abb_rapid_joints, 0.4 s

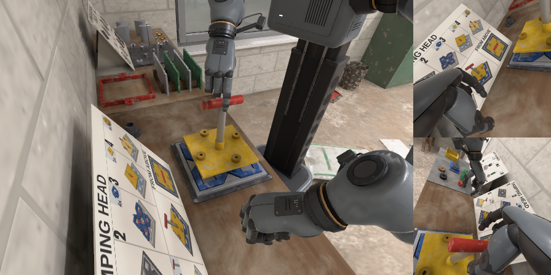R joints 114 46 -117 116 59 -30 77, 540 60 1021, 0 1 -100, 78 63 0, 41, tips 16 7 124, 27 85 125, 6 44 75, -13 40 67. L joints 70 58 -99 43 -23 53 96, 687 328 914, 0 0 -100, -57 82 0, 24, tips 17 -19 124, 26 -74 125, 6 -44 75, -13 -41 66. Torso joints 687. Camera 906 402 1324, -51 -55 -66, -75 66 2
T_ROB_R: MoveAbsJ [114.1,46.4,-116.9,116.3,58.7,-29.7,77.2], vmax, fine, tool0;
T_ROB_R: g_MoveTo 41.0;
T_ROB_R: Set_thumb [16.4,7.0,123.7];
T_ROB_R: Set_index [27.1,85.3,124.7];
T_ROB_R: Set_middle [5.6,43.7,74.9];
T_ROB_R: Set_ring [-13.1,40.5,66.6];
T_ROB_L: MoveAbsJ [69.8,58.3,-99.4,43.4,-23.0,52.6,95.7], vmax, fine, tool0;
T_ROB_L: g_MoveTo 23.7;
T_ROB_L: Set_thumb [16.7,-18.6,123.6];
T_ROB_L: Set_index [26.0,-73.7,124.6];
T_ROB_L: Set_middle [5.6,-43.7,74.7];
T_ROB_L: Set_ring [-13.1,-40.5,66.3];
Set_torso [687.2];

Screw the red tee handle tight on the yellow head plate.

T_ROB_R: MoveAbsJ [120.8,57.2,-121.3,123.6,65.6,-27.2,68.6], vmax, fine, tool0;
T_ROB_R: g_MoveTo 40.7;
T_ROB_R: Set_thumb [16.5,7.1,123.8];
T_ROB_R: Set_index [26.9,85.4,124.7];
T_ROB_R: Set_middle [5.6,43.5,74.7];
T_ROB_R: Set_ring [-13.2,40.5,66.8];
T_ROB_L: MoveAbsJ [70.0,58.2,-99.5,43.4,-23.1,52.7,95.9], vmax, fine, tool0;
T_ROB_L: g_MoveTo 24.0;
T_ROB_L: Set_thumb [16.6,-18.8,123.6];
T_ROB_L: Set_index [25.7,-73.6,124.6];
T_ROB_L: Set_middle [5.6,-43.7,74.8];
T_ROB_L: Set_ring [-13.3,-40.5,66.4];
